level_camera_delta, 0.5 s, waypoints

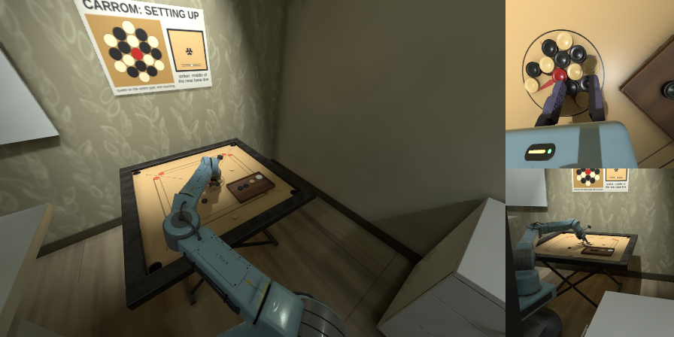R -193 575 755, 2 80 60, 100 0 -4, 37. Base. Camera 1128, 0 56 83, 100 0 0

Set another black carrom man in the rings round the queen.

R640506476500539500500 B500500500
